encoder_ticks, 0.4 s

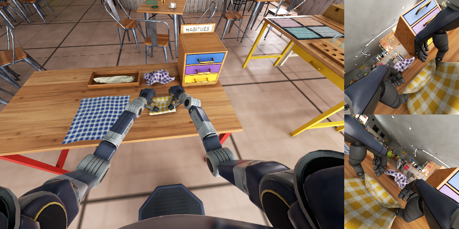R joints -4 32 -7 54 -147 21 148, 703 -66 36, 47 17 -87, 81 31 50, 24, tips 15 27 125, 21 66 125, 4 67 125, -13 67 122, -27 69 109. L joints 14 35 -45 56 16 -16 8, 696 63 36, 47 -17 -87, -82 29 -50, 26, tips 15 -27 124, 21 -67 125, 4 -67 125, -13 -68 122, -28 -70 110. Torso joints 591. Base. Head -6 54. Camera 107 -7 662, 58 -6 -81, -10 -100 0
2002,2408,1969,2659,372,2286,3733,24,15,27,125,21,66,125,4,67,125,-13,67,122,-27,69,109,2211,2448,1536,2686,2233,1863,2143,26,15,-27,124,21,-67,125,4,-67,125,-13,-68,122,-28,-70,110,591,0,0,2048,1984,2667

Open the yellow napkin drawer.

1999,2405,1980,2684,349,2308,3751,36,15,21,125,21,72,125,4,73,125,-13,73,122,-27,75,109,2221,2447,1535,2711,2236,1841,2141,38,15,-21,124,21,-73,125,4,-73,125,-13,-74,122,-28,-76,110,591,0,0,2048,1985,2667
